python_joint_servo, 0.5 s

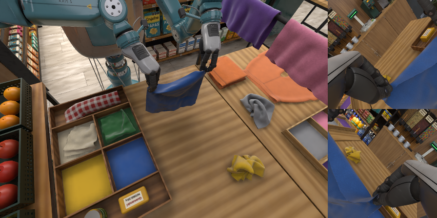R joints 107 11 -98 89 52 -66 76, 590 43 1011, 17 4 -98, 96 24 18, 0, tips 14 41 126, 22 48 125, 4 47 126. L joints 51 17 -5 107 29 -99 1, 590 239 1023, 17 -5 -98, -95 27 -18, 0, tips 12 -41 124, 21 -42 123, 2 -50 126. Torso joints 275. Base. Camera 888 -68 1379, -47 25 -85, 42 91 4
right.servo_j([1.866, 0.189, -1.712, 1.561, 0.914, -1.159, 1.333])
right.gripper.move(0.000)
right.move_thumb(0.014, 0.041, 0.126)
right.move_index(0.022, 0.048, 0.125)
right.move_middle(0.004, 0.047, 0.126)
left.servo_j([0.890, 0.304, -0.079, 1.869, 0.505, -1.729, 0.014])
left.gripper.move(0.000)
left.move_thumb(0.012, -0.041, 0.124)
left.move_index(0.021, -0.042, 0.123)
left.move_middle(0.002, -0.050, 0.126)
torso.move(0.275)
base.move(0.000, 0.000, 0.000)

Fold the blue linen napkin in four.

right.servo_j([1.836, 0.215, -1.746, 1.539, 0.923, -1.028, 1.226])
right.move_thumb(0.018, 0.072, 0.112)
right.move_index(0.018, 0.029, 0.116)
right.move_middle(0.005, 0.037, 0.120)
left.servo_j([0.846, 0.310, -0.081, 1.864, 0.498, -1.691, -0.001])
left.gripper.move(0.001)
left.move_thumb(0.018, -0.064, 0.113)
left.move_index(0.019, -0.031, 0.117)
left.move_middle(0.005, -0.039, 0.120)
torso.move(0.276)
